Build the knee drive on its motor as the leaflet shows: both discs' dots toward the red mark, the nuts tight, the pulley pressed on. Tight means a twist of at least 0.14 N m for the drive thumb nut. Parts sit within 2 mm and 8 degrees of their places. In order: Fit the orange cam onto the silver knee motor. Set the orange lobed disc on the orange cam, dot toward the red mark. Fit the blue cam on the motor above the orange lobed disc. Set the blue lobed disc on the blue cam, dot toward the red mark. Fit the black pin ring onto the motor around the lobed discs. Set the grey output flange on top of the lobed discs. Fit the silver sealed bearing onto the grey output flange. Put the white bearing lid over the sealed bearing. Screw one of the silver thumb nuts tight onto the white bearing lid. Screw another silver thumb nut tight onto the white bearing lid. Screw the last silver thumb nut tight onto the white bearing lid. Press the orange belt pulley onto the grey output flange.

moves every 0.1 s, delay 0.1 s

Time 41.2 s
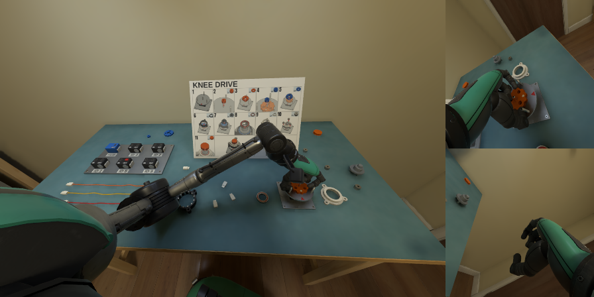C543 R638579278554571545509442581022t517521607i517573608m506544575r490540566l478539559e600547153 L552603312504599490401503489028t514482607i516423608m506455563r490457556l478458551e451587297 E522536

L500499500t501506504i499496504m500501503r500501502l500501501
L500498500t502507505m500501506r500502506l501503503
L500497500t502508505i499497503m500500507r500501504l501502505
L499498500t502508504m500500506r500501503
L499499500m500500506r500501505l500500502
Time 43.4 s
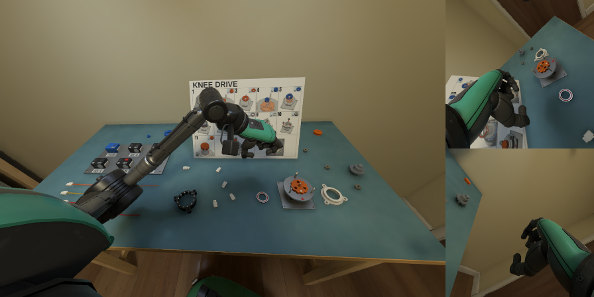C543 R638579278554571545509442581022t517521607i517573608m506544575r490540566l478539559e600547153 L520580330511597519401513490020t516478607i517430608m506456574r490460566l478461559e427581300 E522536

L444497528524499495500t500499500e436490461
L444500529522499495500t501496500e441487456
L444501530520499496500t500497499i500503499e450485454
L444503530515496495500t500500499i500500499e464492454
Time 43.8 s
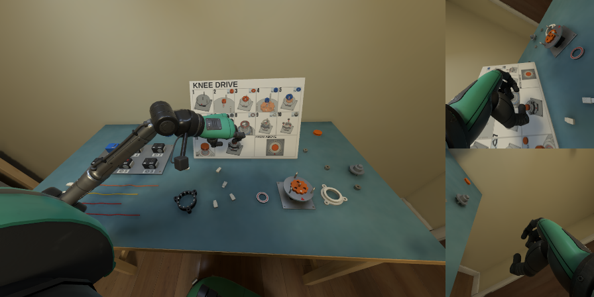C543 R638579278554571545508442581022t517521607i517573608m506544575r490540566l478539559e600547153 L497578343518584551403524496017t517476607i517432608m506456574r490460566l478461559e400577285 E522536

L444503531509491492500t500499500i500499500e480504455
L443505532503487490500e493513461
L443505532498484490500i500499501e501514471
L444507533492483490500
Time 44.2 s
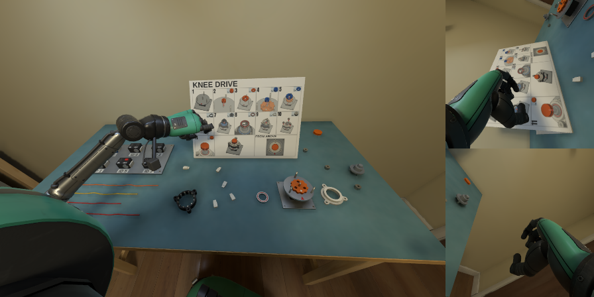C543 R638579278554571545509442581022t517521607i517573608m506544575r490540566l478539559e600547153 L473579356520575563408536487016t517475606i517432608m506456574r490460566l478461559e390577266 E522536

L445508533486483491500
L445509534482482493500
L446508534479481495500
L446510534477480497500
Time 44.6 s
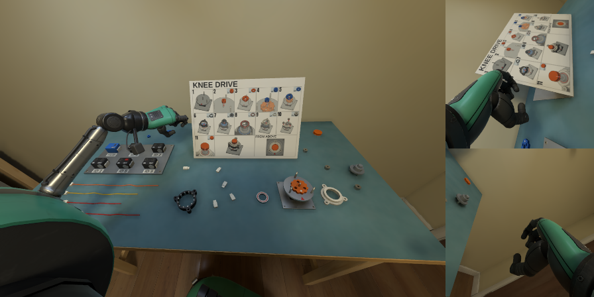C543 R638579278554571545509442581022t517521607i517573608m506544575r490540566l478539559e600547153 L450582370515585550419540456015t517474607i517432608m506456574r490460566l478461559e390578264 E522536

L447512534476479498500
L448515533477478499500
L449517533478476500500
L449521532481474501500
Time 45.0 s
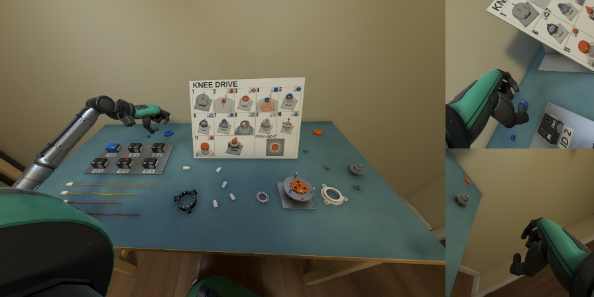C543 R638579278554571545509442581022t517521607i517573608m506544575r490540566l478539559e600547153 L427588383507597523439522424015t517474607i517432608m506456574r490460566l478461559e388567275 E522536

L450524531485472501500
L456526528490471501500
L463527523495472501500
L474524516498477501500
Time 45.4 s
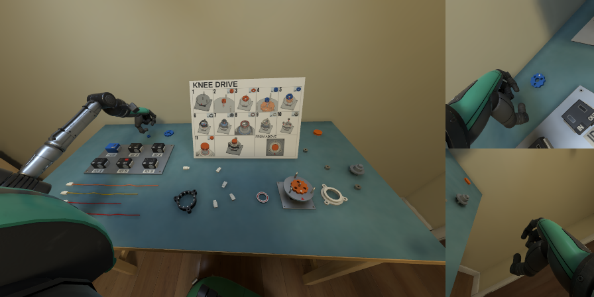C543 R638579278554571545509442581022t517521607i517573608m506544575r490540566l478539559e600547153 L407598395502600505475505403015t517474607i517432608m506456574r490460566l478461559e391561286 E522536

L485518510499484500500
L494511505500491500500
hold
L500502500500499501500
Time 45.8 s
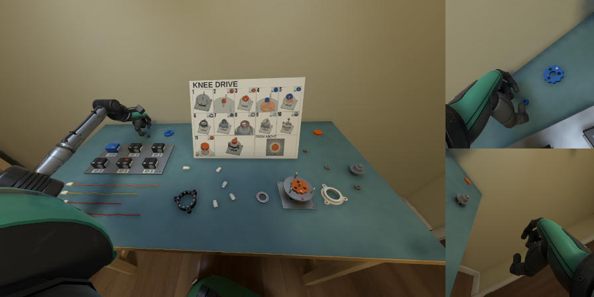C543 R638579278554571545509442581022t517521607i517573608m506544575r490540566l478539559e600547153 L400604399501600504494504400015t517474607i517432608m506456574r490460566l478461559e394563289 E522536

hold
hold
L500501500500498500500
L499503500500495500500
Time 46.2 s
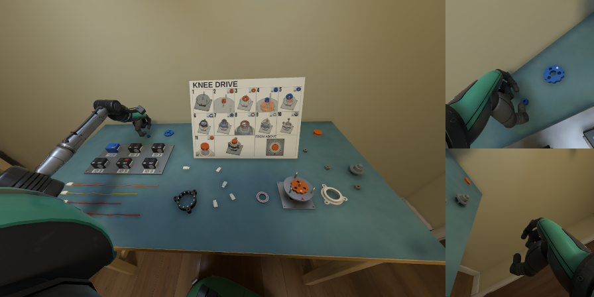C543 R638579278554571545509442581022t517521607i517573608m506544575r490540566l478539559e600547153 L400604399501600504495504400015t517474607i517432608m506456574r490460566l478461559e394563289 E522536

L499504500500493500500
L499505500500493500500
L499505500500493500500
L498505501500492501500
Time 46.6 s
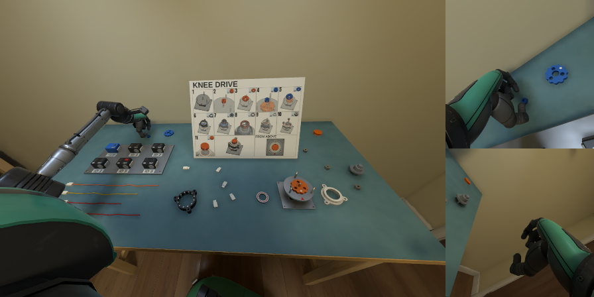C543 R638579278554571545509442581022t517521607i517573608m506544575r490540566l478539559e600547153 L400606399500600504505504400015t517474607i517432608m506456574r490460566l478461559e394564289 E522536

L498504501500492501500
L498504500500493500500
L499505500500493500500
L499505500500493500500
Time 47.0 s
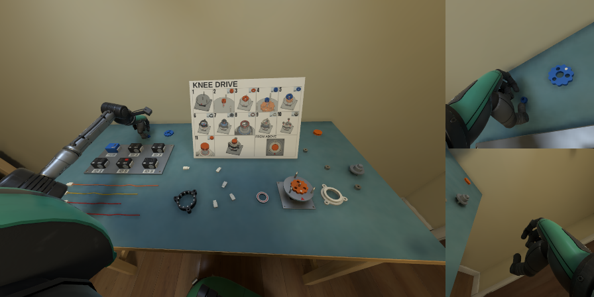C543 R638579278554571545509442581022t517521607i517573608m506544575r490540566l478539559e600547153 L399608399500600504516504401015t517474607i517432608m506456574r490460566l478461559e395565289 E522536

L499504500
L500505500500498500500
L500505500
L500505500
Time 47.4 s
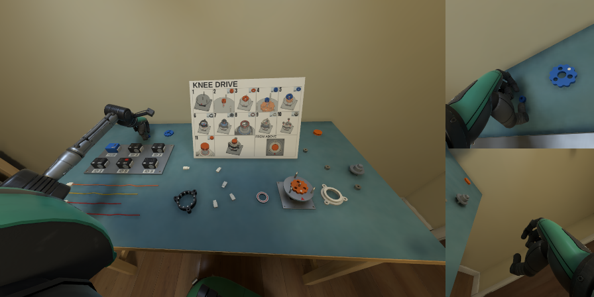C543 R638579278554571545509442581022t517521607i517573608m506544575r490540566l478539559e600547153 L399610399499600504521504402015t517474607i517432608m506456574r490460566l478461559e396566289 E522536

L499505500
L500505500
L500504500
L500505500
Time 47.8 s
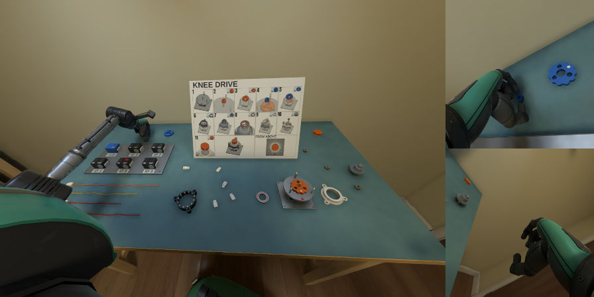C543 R638579278554571545509442581022t517521607i517573608m506544575r490540566l478539559e600547153 L399612399499600504521504402015t517474607i517432608m506456574r490460566l478461559e396566289 E522536

L500505500
L500499500
L500499500
hold
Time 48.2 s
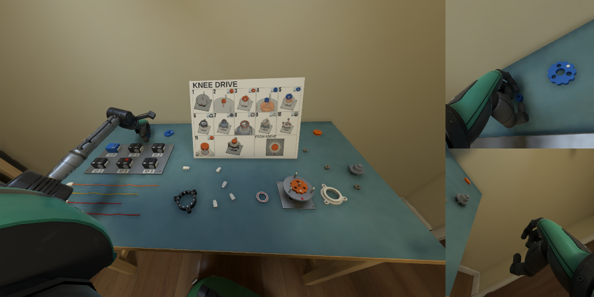C543 R638579278554571545509442581022t517521607i517573608m506544575r490540566l478539559e600547153 L399613399499600504521504402015t517474606i517432608m506456574r490460566l478461559e396567289 E522536

hold
Lt501500500
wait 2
L500501499
L500502498500501501500t500496500i500505500
Lt500495500
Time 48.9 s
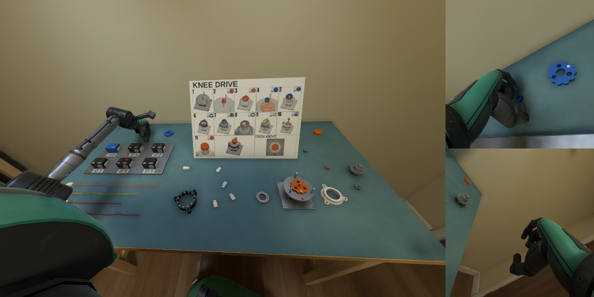C543 R638579278554571545509442581022t517521607i517573608m506544575r490540566l478539559e600547153 L399613399499600504521504402015t517474606i517432608m506456574r490460566l478461559e396567289 E522536

L499502499500500500500i501505500
L499503500i501505500
Li501505500
L500504500t500499500i500505500
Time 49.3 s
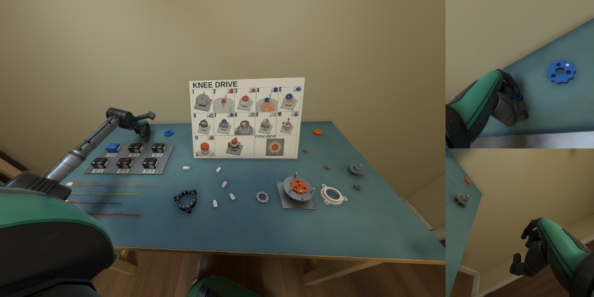C543 R638579278554571545509442581022t517521607i517573608m506544575r490540566l478539559e600547153 L398613399499600505521505402008t518469606i518437608m506456574r490460566l478461559e396567289 E522536

Lt500498500i500505500
L500503500t500500501i499500500
Lt500499500i500502499
Lt501497499i501503498m500500497r500500497l501500497
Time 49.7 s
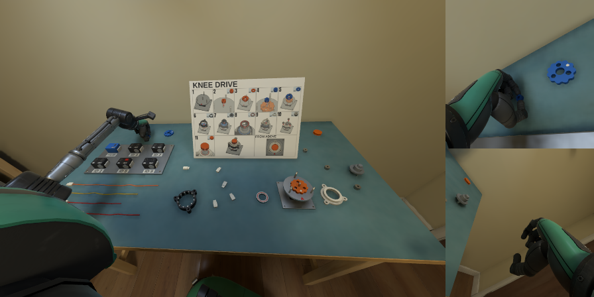C543 R638579278554571545509442581022t517521607i517573608m506544575r490540566l478539559e600547153 L399613399499600505521505402005t517469606i518441608m507456574r490460566l478461559e396567289 E522536

hold
Lt501496499i501505498m500500497
L500503500t500497499m500500497r500500497l501500498
Lm500500497l501500498
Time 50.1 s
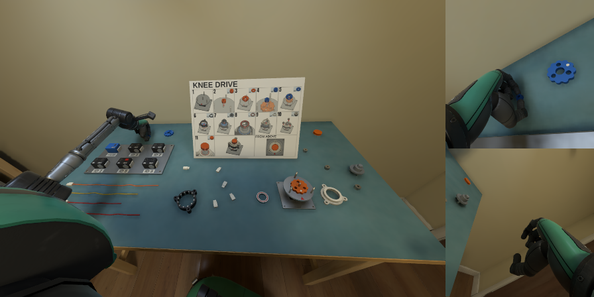C543 R638579278554571545509442581022t517521607i517573608m506544575r490540566l478539559e600547153 L399613399499600505521505402003t518467606i519441607m507456571r491460563l479461556e396567289 E522536

Lm500500497r500500497l500500498
L501500499m500500497r500500497l500500498
L503491496
L508481490m500500497r499499497l500499498
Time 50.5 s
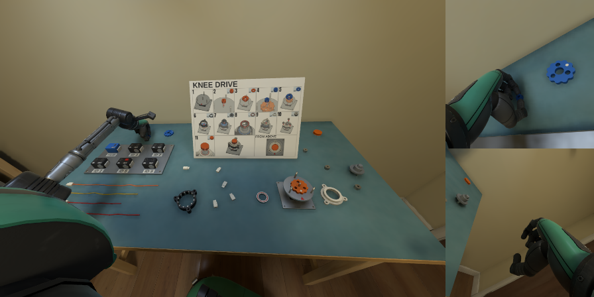C543 R638579278554571545509442581022t517521607i517573608m506544575r490540566l478539559e600547153 L399613398499600504521504402003t518467606i518441608m507456567r491460559l479461554e396567288 E522536

L519473479
L529473469
L536476466499501500500m500499498r500499499l500499499
L540479467
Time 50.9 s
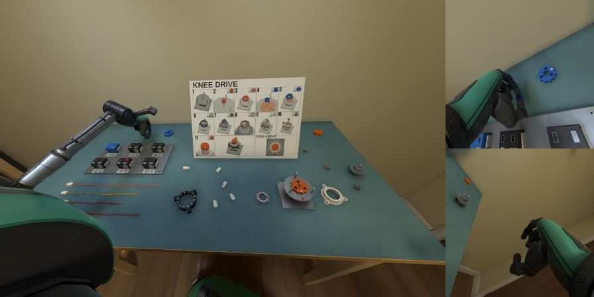C543 R638579278554571545509442581022t517521607i517573608m506544575r490540566l478539559e600547153 L408602389499600505521505402003t518467606i518441608m507456564r490460557l479460552e389562283 E522536

L542482468498502499500
L543485469498504499500r500498499l500499499
L544486469499506499500
L545488469499507499500
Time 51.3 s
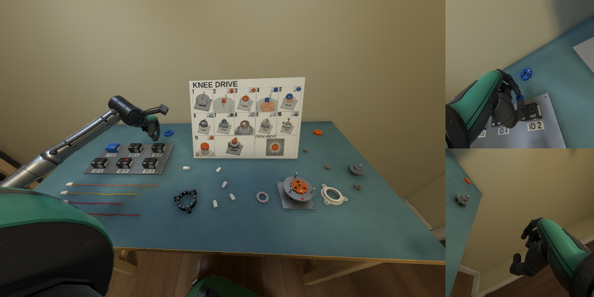C543 R638579278554571545509442581022t517521607i517573608m506544575r490540566l478539559e600547153 L427595376499600504516504401004t518467606i518441608m507455563r490458556l478458551e385560278 E522536

L546489470499508499500
L547491471499509500500
L547492471499510500500e504497509
L548492472499512499500e506499511
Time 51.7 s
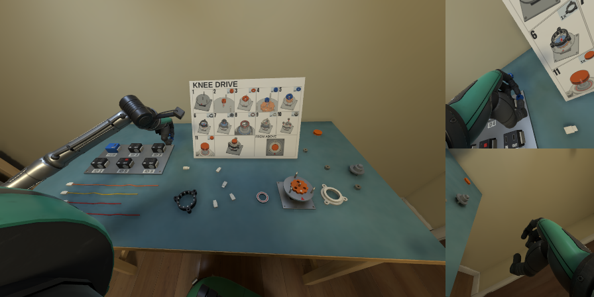C543 R638579278554571545509442581022t517521607i517573608m506544575r490540566l478539559e600547153 L446591363500600504504504400004t518467606i518441608m507455563r490457556l478458551e386560278 E522536

L548493472499514499500
L549494472499516499500
L549495473499517499500
L549496474499518499500
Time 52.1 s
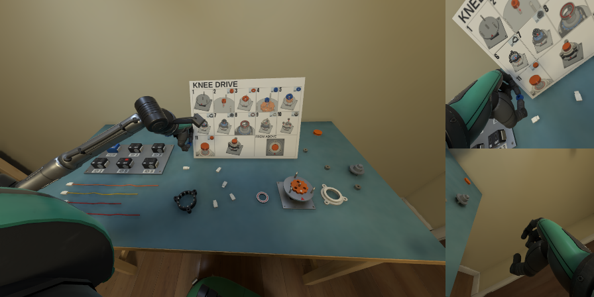C543 R638579278554571545509442581022t517521607i517573608m506544575r490540566l478539559e600547153 L466589351501600503484503401004t518467606i518441608m507455563r490457556l478458551e389562283 E522536

L549496474500520500500
L549497474500521499500
L549498474500523499500
L549499475500524499500
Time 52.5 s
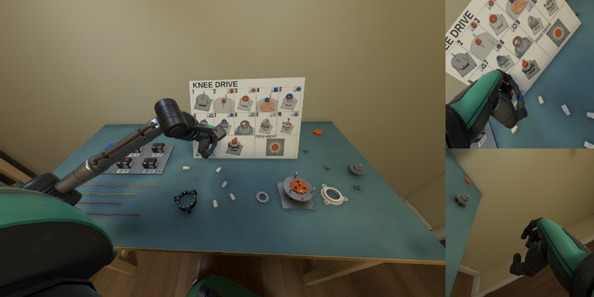C543 R638579278554571545509442581022t517521607i517573608m506544575r490540566l478539559e600547153 L484588341501600502460502408004t518467606i518441608m507455563r490457556l478458551e399570290 E522536

L549499475500525499500
L549500476500526499500
L550501477500528499500
L550502477500529499500
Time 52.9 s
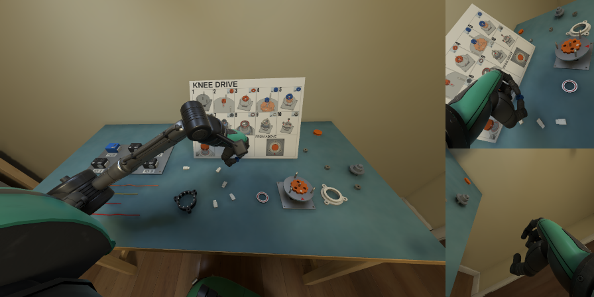C543 R638579278554571545509442581022t517521607i517573608m506544575r490540566l478539559e600547153 L508588329502600501426502433004t518467606i518441608m507455563r490457556l478458551e412576296 E522536

L550503478500529499500
L551504479500529499500
L551506480501529499500
L550508482501528498500
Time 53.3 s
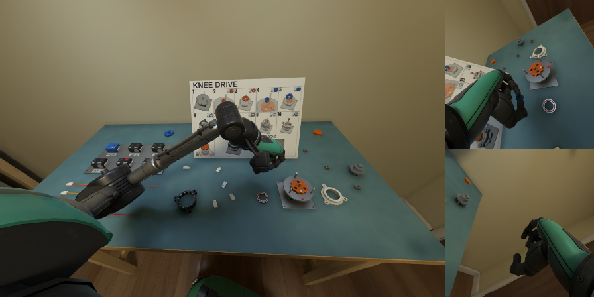C543 R638579278555571545509442581022t517521607i517573608m506544575r490540566l478539559e600547153 L527589320502600500406502465004t518467606i518441608m507455563r490457556l478458551e429579302 E522536

L548510486500524498500
L541510490500518499500
L529510495500511499500
L518507499500505499500
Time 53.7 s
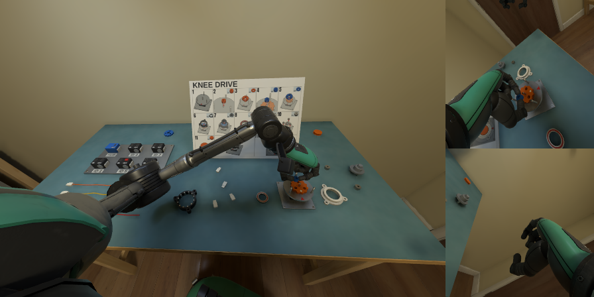C543 R638579278554571545509442581022t517521607i517573608m506544575r490540566l478539559e600547153 L547593314503600500400503499004t518467606i518441608m507455563r490457556l478458551e446579305 E522536

L507504501
hold
hold
hold
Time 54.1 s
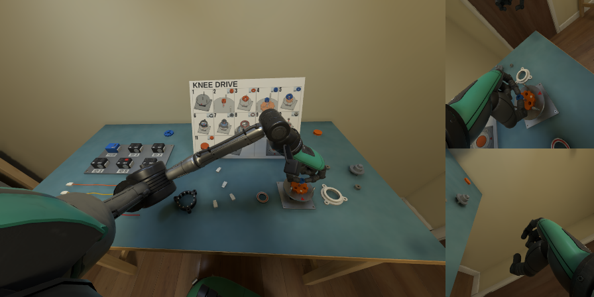C543 R638579278554571545509442581022t517521607i517573608m506544575r490540566l478539559e600547153 L552595313504600499400504504004t518467606i518441608m507455563r490457556l478458551e450579305 E522536

L500501500500500499500
L500502500
L499504501500500499500
L499505501
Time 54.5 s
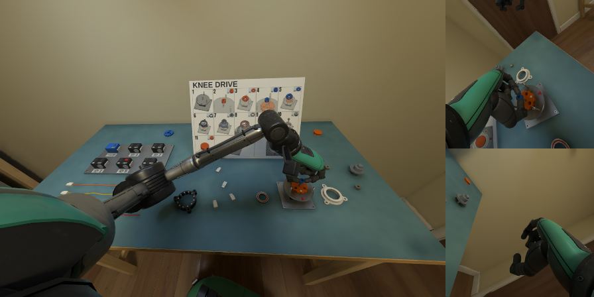C543 R638579278554571545509442581022t517521607i517573608m506544575r490540566l478539559e600547153 L552596314505600500400505504004t518467606i518441608m507455563r490457556l478458551e449579304 E522536

L499504500
L500503500
hold
L501501500
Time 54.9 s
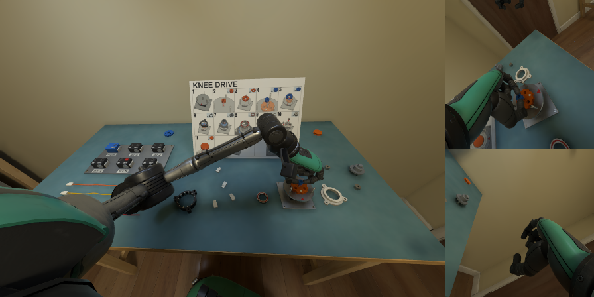C543 R638579278554571545509442581022t517521607i517573608m506544575r490540566l478539559e600547153 L551598314505600500400505504004t518467606i518441608m507455563r490457556l478458551e449580304 E522536

L501501500
L500502500
L500503500
L500504500
